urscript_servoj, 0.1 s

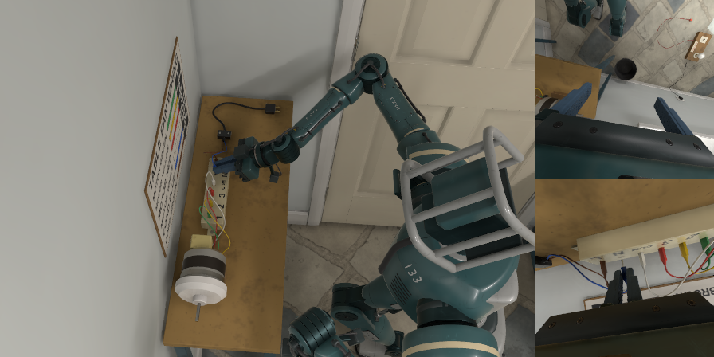R joints 97 69 -116 114 20 -43 84, 572 -323 68, 86 0 -50, 0 100 0, 9. L joints -18 128 46 117 132 -91 49, 336 247 260, 0 0 -100, 0 100 0, 110. Torso joints 325. Base. Camera 406 554 1405, 2 -54 -84, -100 -6 2
servoj([1.6984, 1.2021, -2.0172, 1.9888, 0.3457, -0.7426, 1.4736]) # right
rq_move(235) # right
servoj([-0.3185, 2.2410, 0.8051, 2.0383, 2.3048, -1.5878, 0.8545]) # left
rq_move(0) # left
set_torso([0.325])
set_base([0.000, 0.000, 0.0000])

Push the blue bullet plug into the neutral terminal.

servoj([1.6903, 1.2003, -2.0160, 1.9862, 0.3364, -0.7413, 1.4806]) # right
rq_move(255) # right
